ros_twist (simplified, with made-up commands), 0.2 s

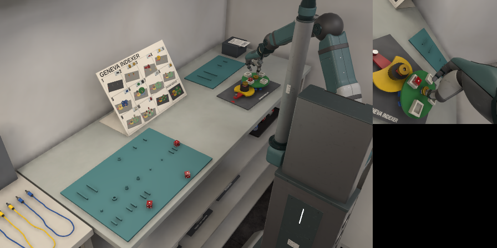R 355 551 114, 29 -4 -96, 11 99 -1, 15, tips 15 25 124, 15 68 125, 6 43 71. Base. Camera -1056 -229 960, 60 53 -60, 65 -76 -1

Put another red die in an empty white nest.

twist: {linear: {x: 0.000, y: 0.000, z: 0.000}, angular: {x: 0.00, y: 0.00, z: 0.00}}
gripper: {position: 0.015}
thumb: {thumb_x: 0.000, thumb_y: 0.000, thumb_z: 0.000}
index: {index_x: 0.000, index_y: 0.000, index_z: 0.000}
middle: {middle_x: 0.000, middle_y: -0.001, middle_z: 0.010}
cmd_vel: {linear: {x: 0.000, y: 0.000}, angular: {z: 0.00}}
